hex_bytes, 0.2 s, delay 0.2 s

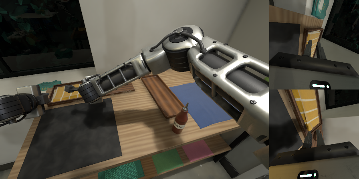R -185 363 444, -23 57 79, -16 -82 55, 16. L -388 359 371, -22 57 79, -16 -82 55, 17. Base. Camera 1238, 0 64 77, 100 0 0

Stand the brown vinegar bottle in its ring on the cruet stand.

800874740800800800D9C7F787373C800800800D89800800800
